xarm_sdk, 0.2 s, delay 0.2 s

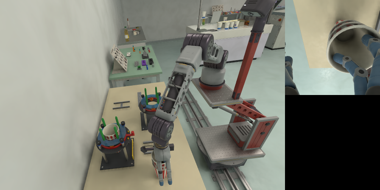R 694 519 168, 1 0 -100, 0 -100 0, 126, tips 18 -88 139, 18 60 149, -18 8 145, -18 -87 140. Base. Camera 742 892 830, 1 -83 -56, -99 6 -11
arm.set_servo_cartesian([694.1, 518.6, 168.0, 179.9, -0.5, 0.1])
arm.set_gripper_position(850)
arm.move_thumb(18.4, -88.1, 139.1)
arm.move_index(18.4, 60.3, 148.8)
arm.move_middle(-18.4, 8.3, 145.5)
arm.move_ring(-18.4, -87.2, 140.0)
base.move(0.0, 0.0, 0.0)

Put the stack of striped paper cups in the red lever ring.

arm.set_servo_cartesian([694.2, 506.0, 202.3, 180.3, -0.4, 0.1])
arm.set_gripper_position(846)
arm.move_thumb(18.4, -88.3, 139.1)
arm.move_index(18.4, 75.0, 144.3)
arm.move_middle(-18.4, -4.0, 140.5)
arm.move_ring(-18.4, -87.0, 140.1)
